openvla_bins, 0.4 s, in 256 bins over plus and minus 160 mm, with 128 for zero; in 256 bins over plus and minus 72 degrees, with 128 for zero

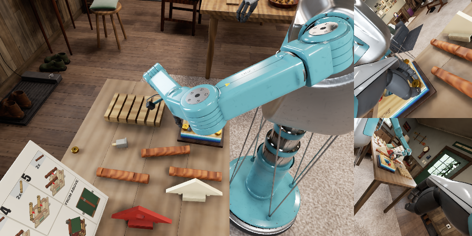R 329 -491 1233, -28 80 53, -76 16 -64, 12, tips 16 33 125, 21 60 126, 4 60 125. L 31 29 913, -2 69 72, -98 -15 13, 20, tips 13 -29 124, 24 -64 125, 6 -65 125. Base. Camera 748, 1 -69 -72

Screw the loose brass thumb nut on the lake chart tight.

128 128 128 128 128 128 30 128 128 128 128 128 128 128 128 128 128 128 127 129 67 65 101 129 137 128 128 122 128 128 122 128 128 128 128
